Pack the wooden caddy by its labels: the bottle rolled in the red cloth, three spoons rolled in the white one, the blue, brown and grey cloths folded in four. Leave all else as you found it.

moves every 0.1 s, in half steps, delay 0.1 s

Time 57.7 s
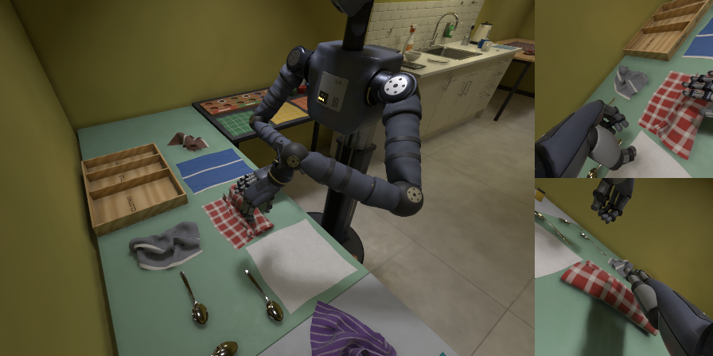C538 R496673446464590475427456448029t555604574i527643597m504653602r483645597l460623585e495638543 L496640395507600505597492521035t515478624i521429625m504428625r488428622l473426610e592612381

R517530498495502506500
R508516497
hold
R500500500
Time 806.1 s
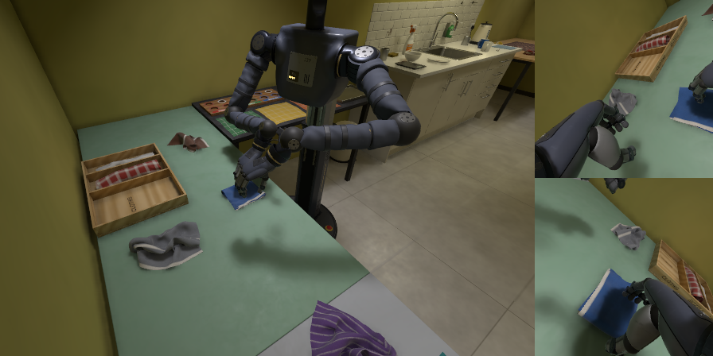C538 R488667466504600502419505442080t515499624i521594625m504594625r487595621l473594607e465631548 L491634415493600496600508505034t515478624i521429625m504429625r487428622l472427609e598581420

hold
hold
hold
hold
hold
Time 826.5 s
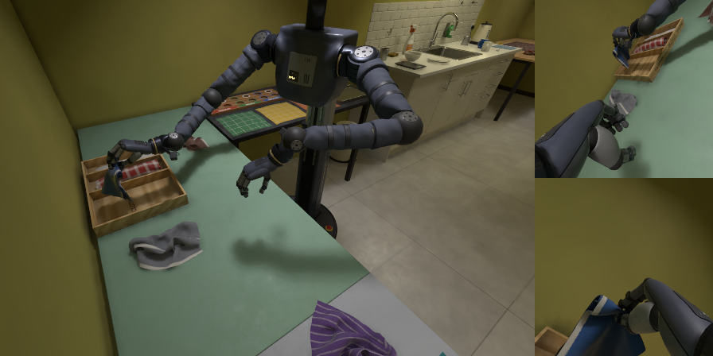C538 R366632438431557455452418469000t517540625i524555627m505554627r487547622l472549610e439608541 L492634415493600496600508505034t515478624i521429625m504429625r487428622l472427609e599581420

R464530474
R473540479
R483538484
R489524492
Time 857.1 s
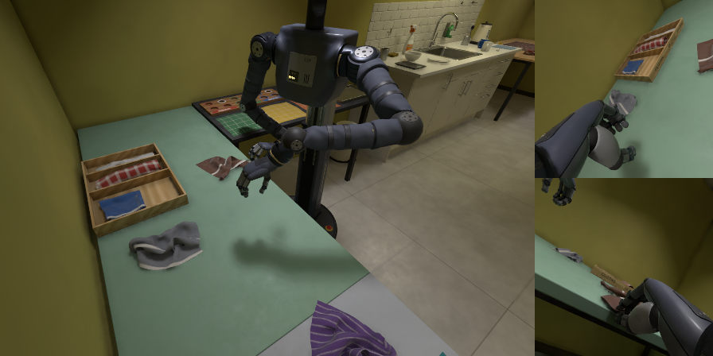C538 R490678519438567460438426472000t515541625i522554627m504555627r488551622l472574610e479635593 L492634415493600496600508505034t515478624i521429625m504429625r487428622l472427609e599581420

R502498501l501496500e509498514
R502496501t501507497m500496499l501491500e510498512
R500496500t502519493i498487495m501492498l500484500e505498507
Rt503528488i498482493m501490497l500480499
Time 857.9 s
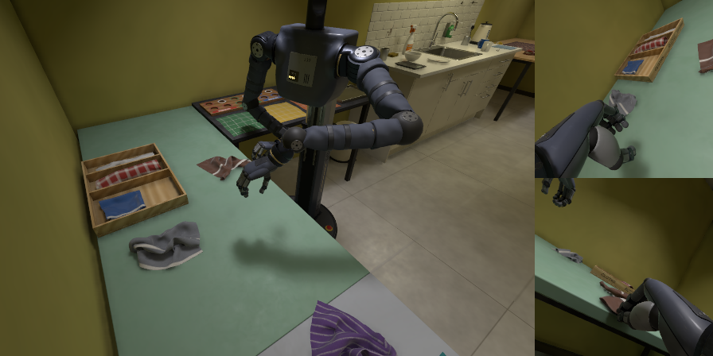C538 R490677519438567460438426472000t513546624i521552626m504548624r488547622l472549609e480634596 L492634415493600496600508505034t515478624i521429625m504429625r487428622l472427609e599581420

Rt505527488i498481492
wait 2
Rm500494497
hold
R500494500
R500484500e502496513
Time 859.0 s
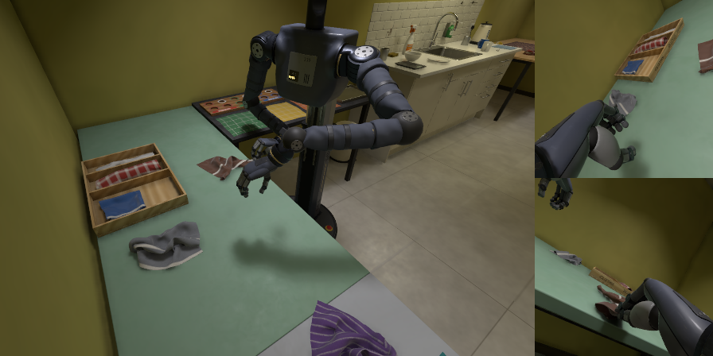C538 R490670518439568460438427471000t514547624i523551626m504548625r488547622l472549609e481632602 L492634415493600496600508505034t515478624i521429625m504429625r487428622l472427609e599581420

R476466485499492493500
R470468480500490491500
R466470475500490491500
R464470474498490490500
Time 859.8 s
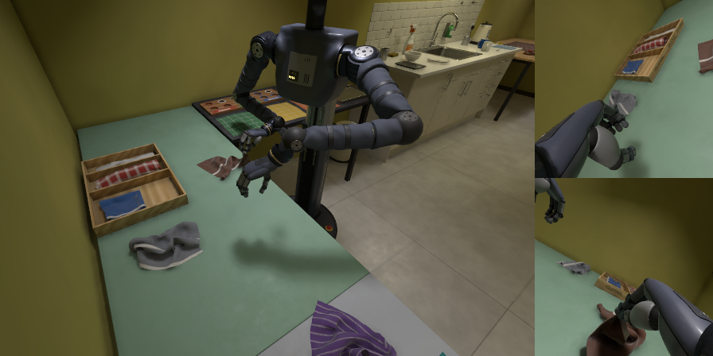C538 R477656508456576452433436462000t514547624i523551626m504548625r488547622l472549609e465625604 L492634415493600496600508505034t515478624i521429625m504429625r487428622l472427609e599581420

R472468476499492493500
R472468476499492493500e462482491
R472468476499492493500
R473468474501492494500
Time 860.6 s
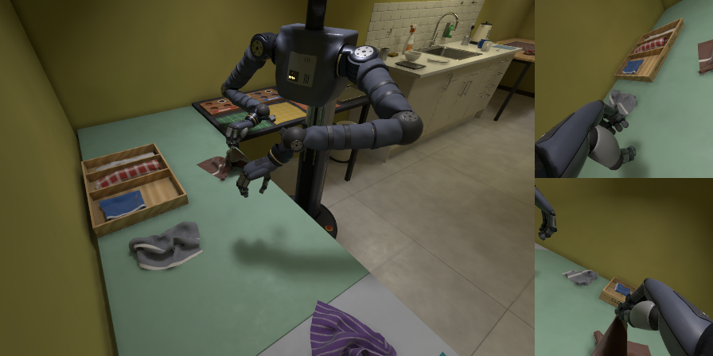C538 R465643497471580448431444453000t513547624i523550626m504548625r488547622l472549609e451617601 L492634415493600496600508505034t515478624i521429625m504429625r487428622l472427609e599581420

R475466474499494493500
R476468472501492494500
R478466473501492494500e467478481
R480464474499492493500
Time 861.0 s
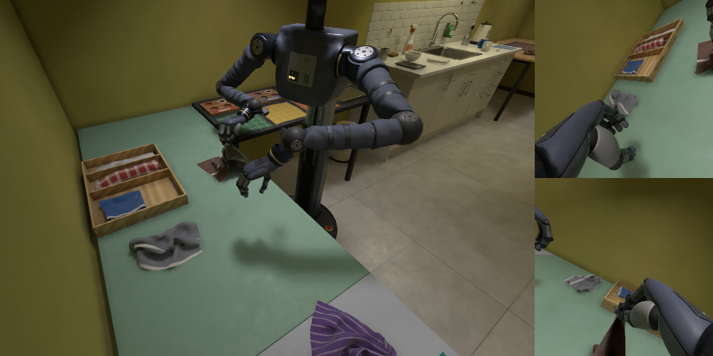C538 R460634490479582447431449448000t513547624i523550626m504548625r488547622l472549609e444613597 L492634415493600496600508505034t515478624i521429625m504429625r487428622l472427609e599581420

R482464475500492491500
R483464476500494491500
R483464476499492493500
R483464476499492493500
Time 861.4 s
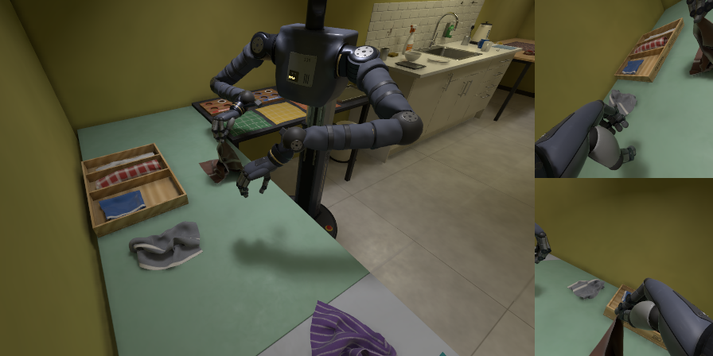C538 R457628485486583446431453445000t513547624i523550626m504548625r488547622l472549609e439609594 L492634415493600496600508505034t515478624i521429625m504429625r487428622l472427609e599581420

R485464476500492491500
R486462475500490491500
R486462475500490491500
R489460474500492491500
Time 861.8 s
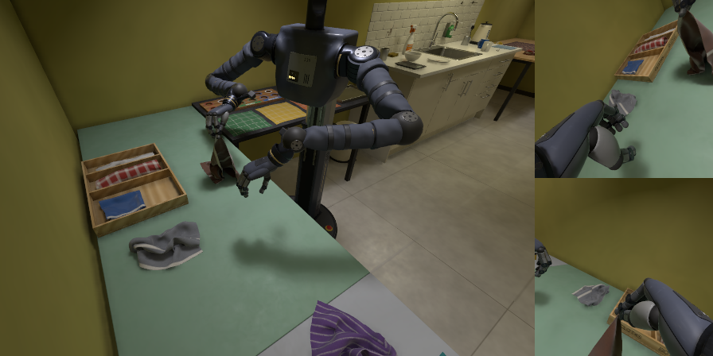C538 R453619479495584445432457440000t513547624i523550625m504548625r488547622l472549609e434604590 L492634415493600496600508505034t515478624i521429625m504429625r487428622l472427609e599581420

R491460475500492491500e476474476
R491460475500490491500
R491460475500490491500
R492458476499492493500
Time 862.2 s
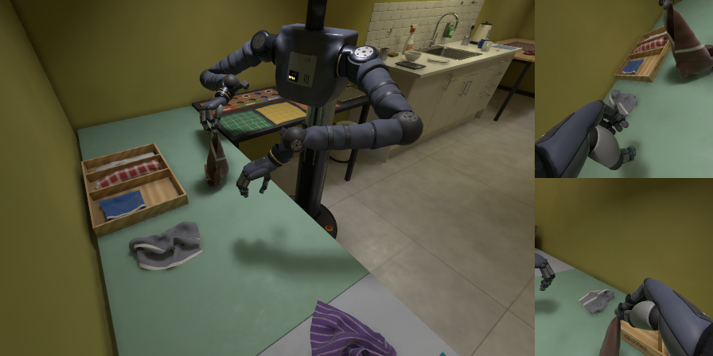C538 R451610473506584446434463435000t513547624i523550625m503548625r488547622l472549609e429598585 L492634415493600496600508505034t515478624i521429625m504429625r487428622l472427609e599581420

R494458477500492491500
R493458478500490491500
R495456479500490491500
R496456482499492493500
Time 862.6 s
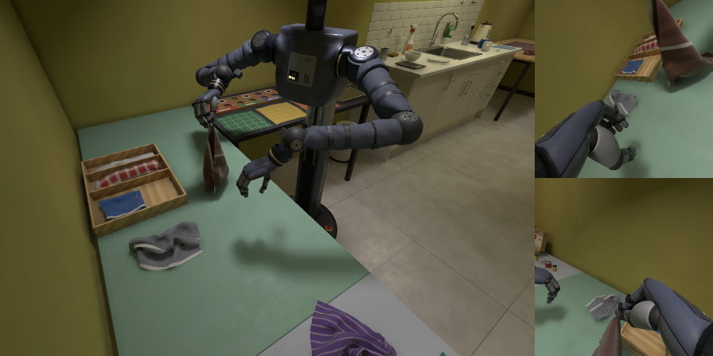C538 R450600468515583447437467430000t513547624i523549625m503548625r488547622l472549609e426594580 L492634415493600496600508505034t515478624i521429625m504429625r487428622l472427609e599581420

R496456482499492493500
R497456485500492491500
R497456485499492493500
R497456485501494494500
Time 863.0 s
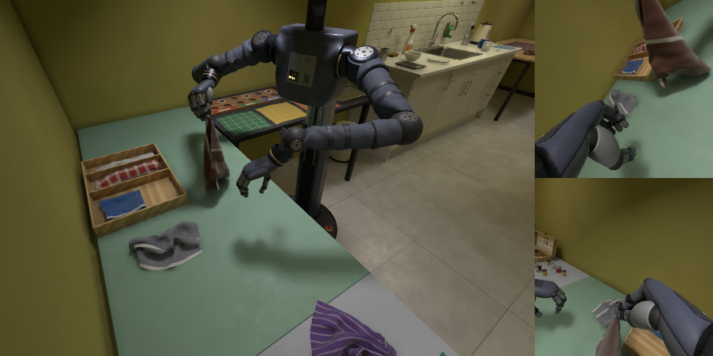C538 R450592464523582448439470427000t513547624i523549625m503548625r488547622l472549609e423590576 L492634415493600496600508505034t515478624i521429625m504429625r487428622l472427609e599581420

R498458487501494494500
R499462488499494493500
R500470491500496496500e493482487
R500478496499496497500
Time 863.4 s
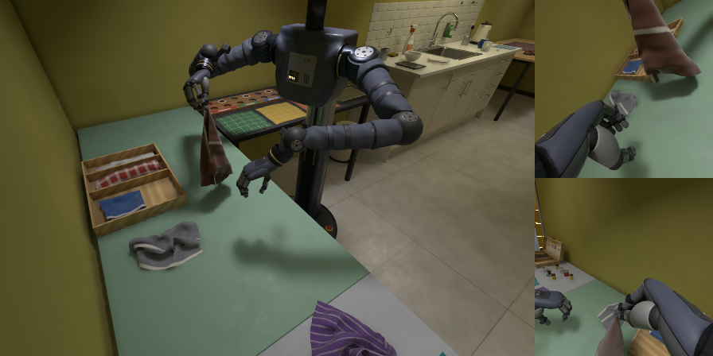C538 R450583461529581449441473424000t513547624i522549625m503548625r488547622l472549609e422586571 L492634415493600496600508505034t515478624i521429625m504429625r487428622l472427609e599581420

R498486499
hold
hold
R501500498501500498500
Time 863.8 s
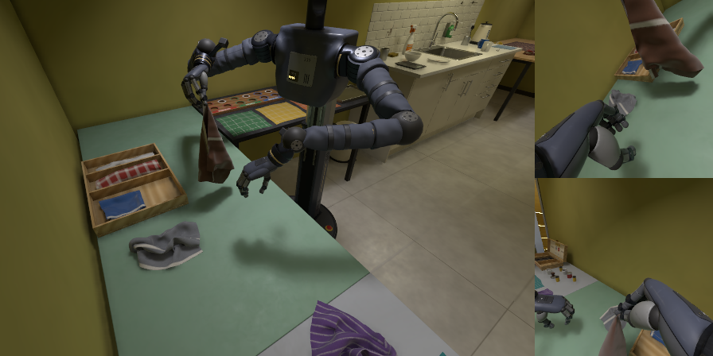C538 R450580461530581450442474423000t513547624i522549625m503548625r488547622l472549609e421585571 L492634415493600496600508505034t515478624i521429625m504429625r487428622l472427609e599581420

hold
hold
hold
hold
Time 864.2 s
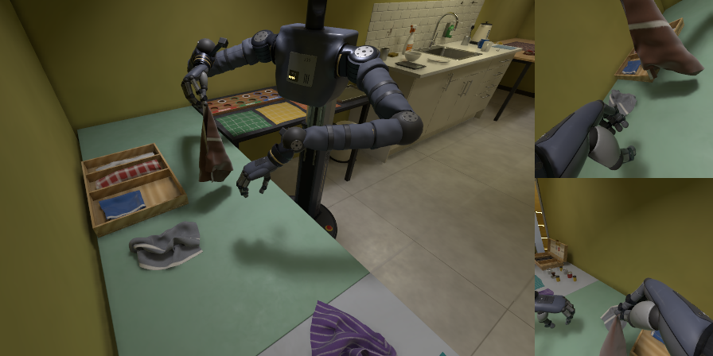C538 R450580461531581450442474423000t513547624i522549625m503548625r488547622l472549609e421585571 L492634415493600496600508505034t515478624i521429625m504429625r487428622l472427609e599581420

hold
hold
hold
hold
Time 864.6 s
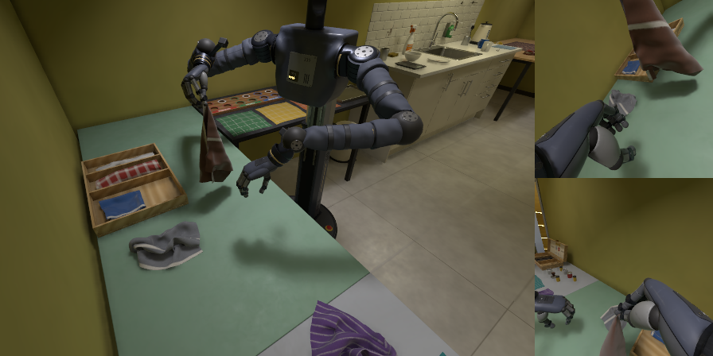C538 R450580461531581450442474423000t513547624i522549625m503548625r488547622l472549609e421585571 L492634415493600496600508505034t515478624i521429625m504429625r487428622l472427609e599581420

hold
hold
hold
hold
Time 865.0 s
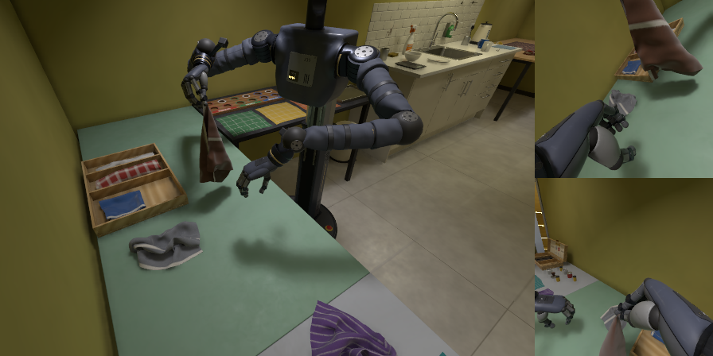C538 R450580461531581450442474423000t513547624i522549625m503548625r488547622l472549609e421585571 L492634415493600496600508505034t515478624i521429625m504429625r487428622l472427609e599581420

hold
hold
Lt500498500i500499500m500501500r500502500l500501500
R502500501500496500500 L500500500503500499500t500496500i501500500
R502500501500492500500 L499500502508498502500t500491499i500503500m500502500
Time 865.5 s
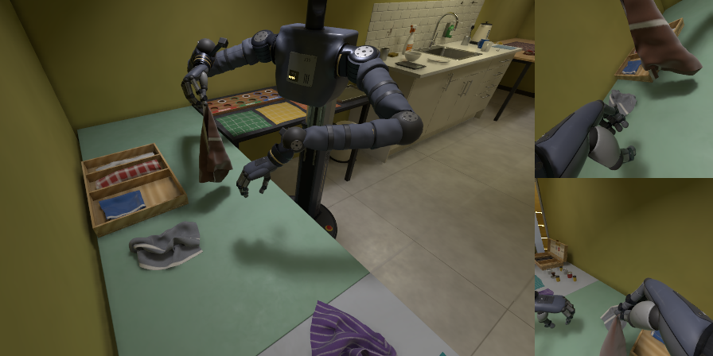C538 R450581461531581450443475422000t513547624i522549625m503548625r488547622l472549609e421585571 L492634415493600497600507505032t515476624i521429625m504429625r487430622l472427609e599581420

R501500498500486500500 L501498503512498502500t500498500i500501500m500501500
R503500499500482500500 L502500501517498502500t500502500i500501500m500501500
R504498500500482500500 L501500503519496503500
R505500498500482500500 L500500504519496503500
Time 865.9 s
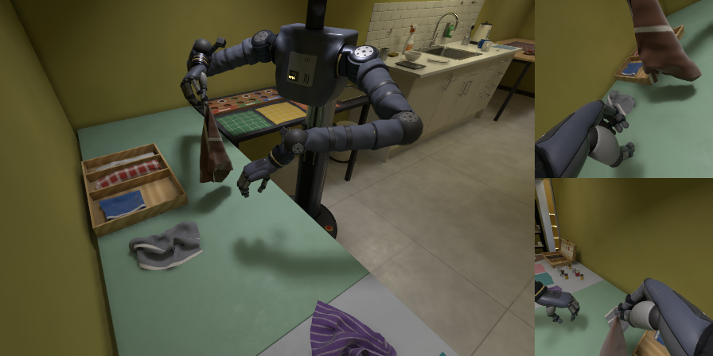C538 R451581461537581455452475416000t513547624i522549625m503549625r488547622l472549609e421585572 L492634416491599508599508508029t515475624i521430625m504430625r487430622l472428609e599581420

R505500498500482500500 L500500504519498503500
R504500497498482499500 L500500504519498503500
R503500499498482499500 L500500504519496503500e502502501
R504500500500482500500 L499500506519496503500
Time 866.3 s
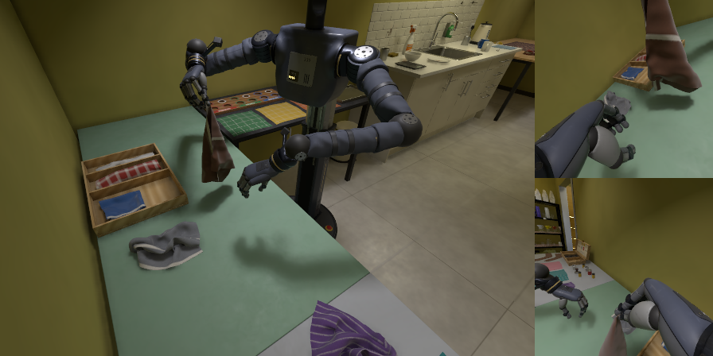C538 R452581461543581460465474410000t513547624i522549625m503549625r488547622l472549609e421584572 L492634417488597523599509511030t515475624i521430625m504431625r487430622l472428609e599583421

R505498498500480500500 L500500504516498504500
R505498498500480500500 L499500506518498505500
R505500498500482500500 L499502506519498503500
R504500497500482500500i497485493 L499502506519498503500
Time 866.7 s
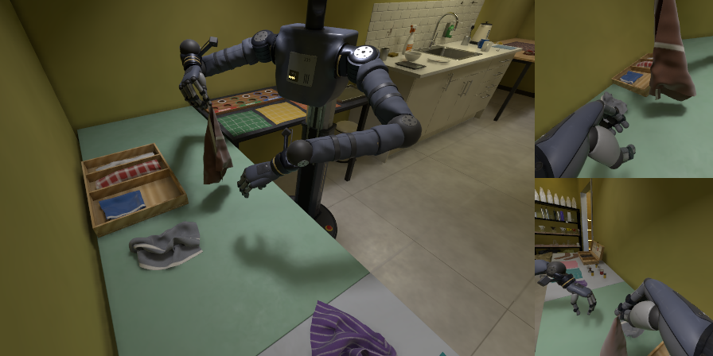C538 R453581461548581467478474406000t513548624i522549625m503549625r488547622l472549609e421585570 L491634419485592535598510514030t515475624i521430625m504431625r487430622l472428609e599585422

R504500497500482500500 L499500506519496503500
R505500498500482500500 L499500506519496503500
R505500498500482500500 L498500508519498503500
R504502500500482500500 L500502509517498502500
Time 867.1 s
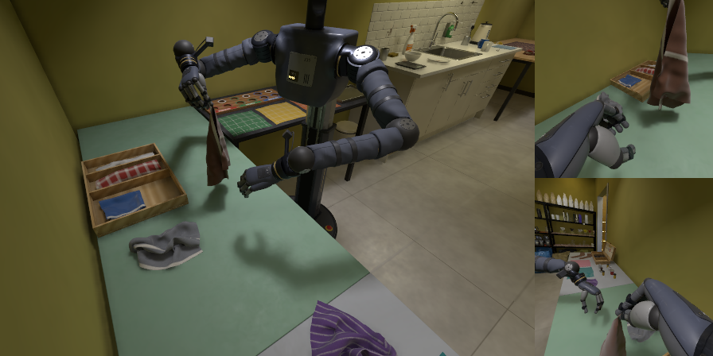C538 R454580460552581473490474404000t512549624i521549625m503550626r488547622l472549609e421585567 L491634421482587546598510518030t515475624i521430625m504431625r487430622l472428609e599588423

R504500500500482500500 L498502508517498502500
R504500500500482500500 L498502508519496503500
R504500497500480500500m502490495 L497502510519496503500
R506500497501480498500 L497502510519498503500
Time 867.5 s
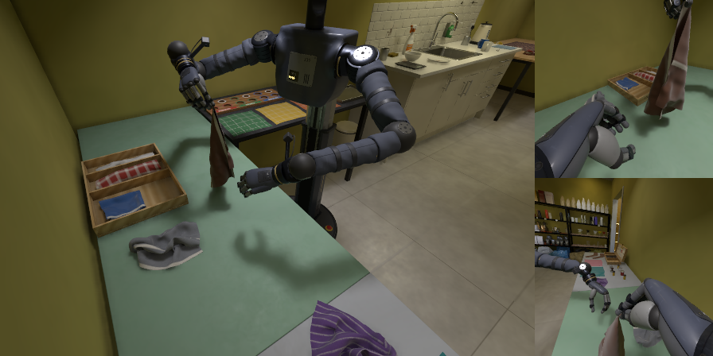C538 R455581461555581480504474403000t511550623i521549625m503552627r488547622l472549609e422586562 L490634423480579557597510522030t515475624i521430625m504431625r487430622l472428609e599591424

R506498497500482500500 L499502511519498503500
R505498498500482500500 L497500510519498503500
R505500498500482500500 L496502512519496503500
R505500498502482501500 L496502512519496503500
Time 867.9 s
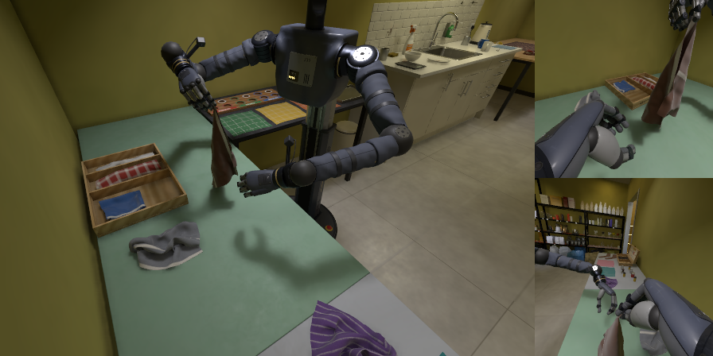C538 R457581460558581489518474405000t510550623i521549625m503553628r488547622l472549609e423587557 L490634426477570568597508524030t515475624i521430625m504431625r487430622l472428609e598595425

R505500498502482501500 L499502511519498503500
R505500498500482500500 L499502511517498502500
R505500498500482500500 L496502512517498502500
R505500498500480500500t508520491 L495502513516498504500
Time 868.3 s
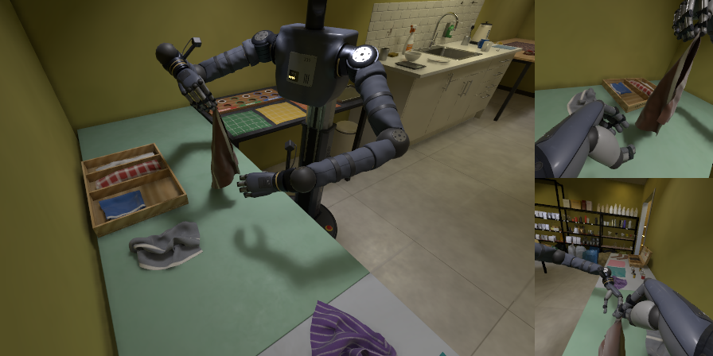C538 R458581460558581497531475408000t510553622i520543623m503556628r488547622l472549609e424586551 L489634428474559576596507528030t515475624i521430625m504431625r487430622l472428609e597598427

R505500498500480500500 L496502512516496504500
R506498497500482500500 L496502512515496501500e500508504
R506498497500482500500 L496500512515498501500e498506504
R505500498500482500500 L497502514516498504500e497512505
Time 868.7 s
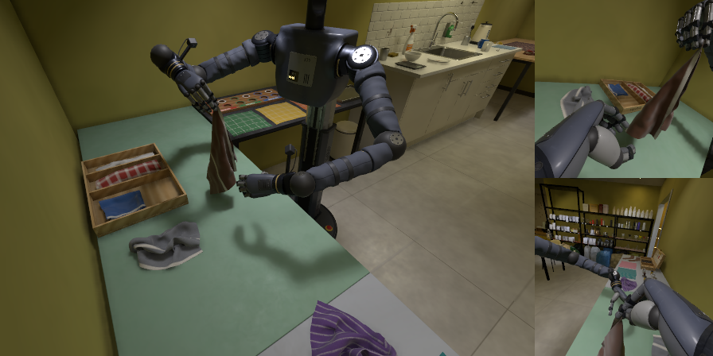C538 R459581460558581506544475414000t510553622i520543623m503556629r488547622l472549609e425585545 L488634431471549582595505530030t515475624i521430625m504431625r487430622l472428609e597600428

R505500498500482500500 L497502514516498504500e498514508
R505500498500480500500 L495502513515498501500
R508500497500480500500 L495502513515498501500
R508500497500482500500 L497502514516498504500
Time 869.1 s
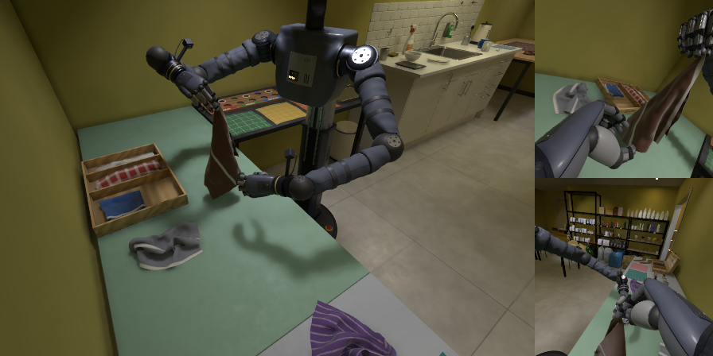C538 R460581460557581514556475421000t510553622i520543623m503556629r488547622l472549609e427584539 L487634435469538587595503532030t515475624i521430625m504431625r487430622l472428609e596603430

R505500498500482500500 L497502514516498504500
R505500498500482500500 L494502515515498501500
R505498498500482500500 L494502515512498502500
R505498498500484500500 L496502512512498502500
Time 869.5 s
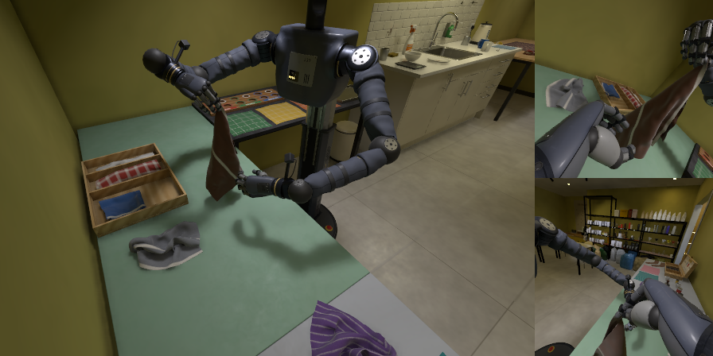C538 R462581459554581522566474430000t510553622i520543623m503556629r488547622l472549609e429582533 L486634438467527590594501534030t515475624i521430625m504431625r487430622l472428609e596607433

R504500500500490500500 L497502510511498501500
R503500499499494502500 L499500506506498501500
R500500500501496503500
L499500502
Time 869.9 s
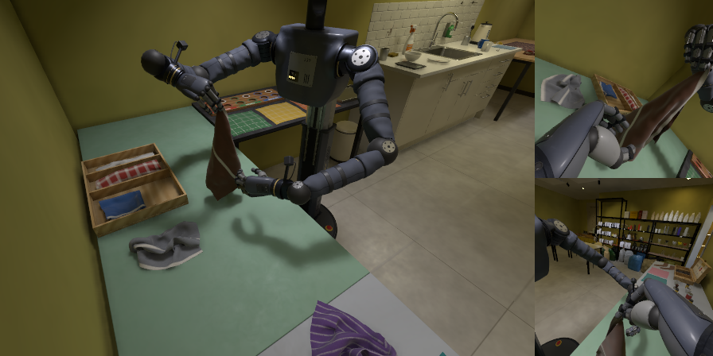C538 R462581459552581526572475435000t510553622i520543623m503556629r488547622l472549609e430581530 L485635440465521591593500535030t515475624i521430625m504431625r487430622l472428609e596608434

hold
hold
hold
hold
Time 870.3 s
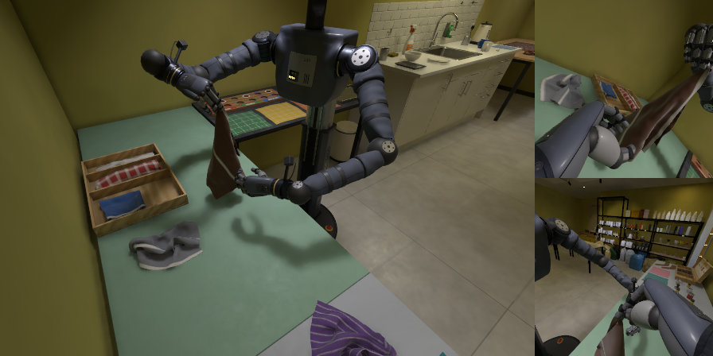C538 R462581459552581526572475435000t510553622i520543623m503556629r488547622l472549609e430581530 L485635440465521591593500536030t515475624i521430625m504431625r487430622l472428609e596608434

hold
hold
hold
hold
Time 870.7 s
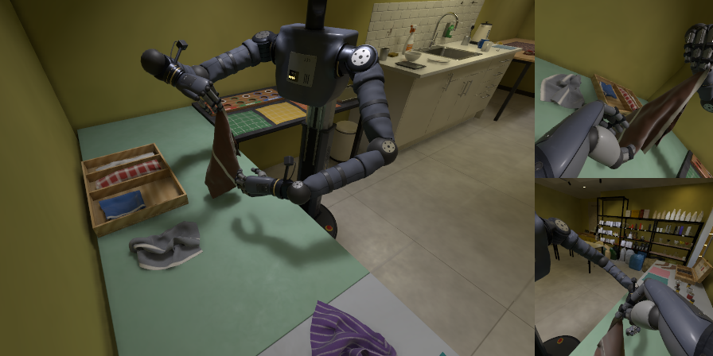C538 R462581459552581526572475435000t510553622i520543623m503556629r488547622l472549609e430581530 L485635440465521591593500535030t515475624i521430625m504431625r487430622l472428609e596608434

hold
hold
hold
hold
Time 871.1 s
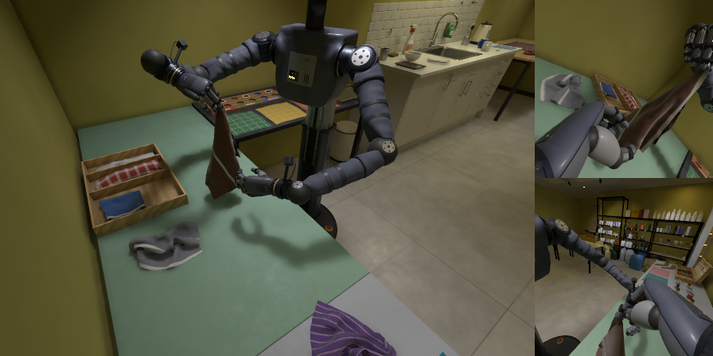C538 R462581459552581526572475435000t510553622i520543623m503556629r488547622l472549609e430581530 L485635440465521591593500535030t515475624i521430625m504431625r487430622l472428609e596608434

hold
hold
hold
hold
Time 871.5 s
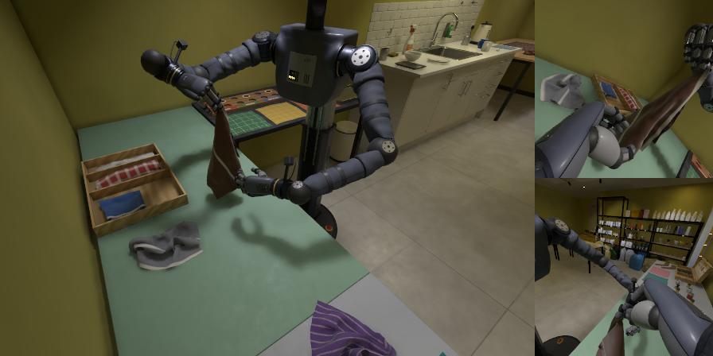C538 R462581459552581526572475435000t510553622i520543623m503556629r488547622l472549609e430581530 L485635440465521591593500535030t515475624i521430625m504431625r487430622l472428609e596608434

hold
hold
hold
hold
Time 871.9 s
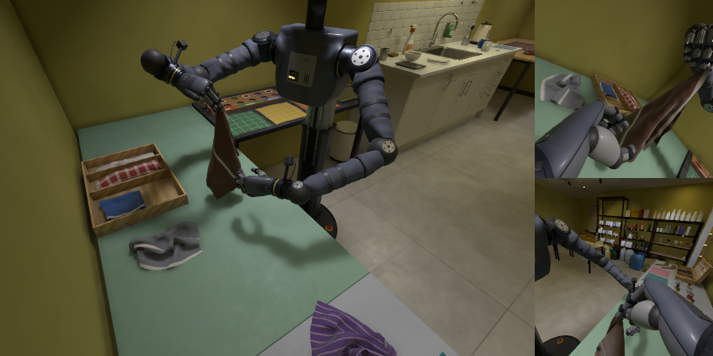C538 R462581459552581526572475435000t510553622i520543623m503556629r488547622l472549609e430581530 L485635440465521591593500535030t515475624i521430625m504431625r487430622l472428609e596608434

hold
hold
hold
hold
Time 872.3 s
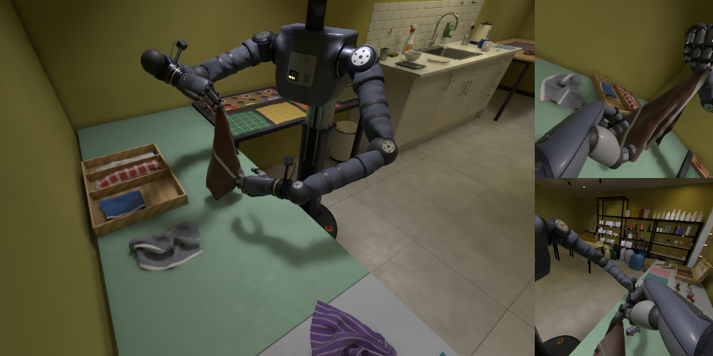C538 R462581459552581526572475435000t510553622i520543623m503556629r488547622l472549609e430581530 L485635440465521591593500535030t515475624i521430625m504431625r487430622l472428609e596608434

hold
hold
hold
hold
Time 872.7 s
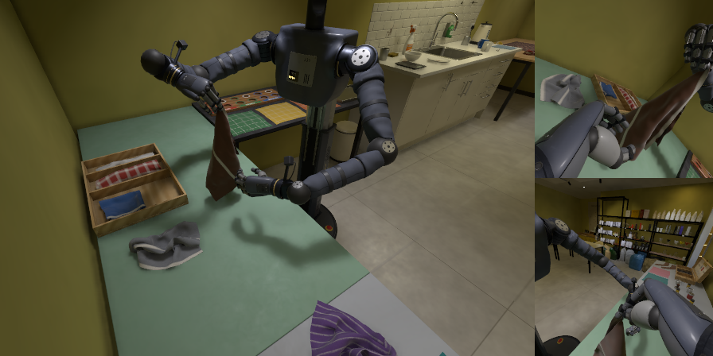C538 R462581459552581526572475435000t510553622i520543623m503556629r488547622l472549609e430581530 L485635440465521591593500535030t515475624i521430625m504431625r487430622l472428609e596608434

hold
hold
hold
hold
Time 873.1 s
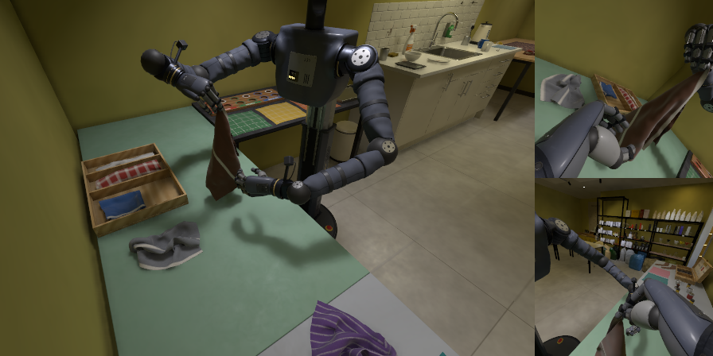C538 R462581459552581526572475435000t510553622i520543623m503556629r488547622l472549609e430581530 L485635440465521591593500535030t515475624i521430625m504431625r487430622l472428609e596608434

hold
hold
hold
hold
